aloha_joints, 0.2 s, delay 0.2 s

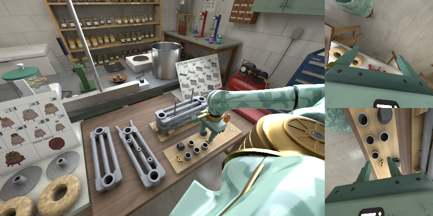R joints 98 112 -115 129 98 -83 152, 244 -477 90, 1 0 -100, 95 -32 0, 46. L joints -15 82 48 134 161 -146 101, 297 399 289, -1 -1 -100, -1 100 -1, 110. Torso joints 306. Base. Head -46 40. Camera 136 -61 579, 53 -55 -65, -72 -69 0
[-0.270, 1.428, 0.832, 2.339, 2.807, -2.557, 1.762, 1.00, 1.708, 1.953, -2.002, 2.246, 1.705, -1.451, 2.659, 0.42, 0.306, 0.000, 0.000, 0.000, -0.804, 0.704]

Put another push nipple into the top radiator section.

[-0.271, 1.427, 0.834, 2.340, 2.808, -2.559, 1.764, 1.00, 1.675, 1.924, -2.127, 2.224, 1.558, -1.289, 2.650, 0.42, 0.306, 0.000, 0.000, 0.000, -0.804, 0.704]
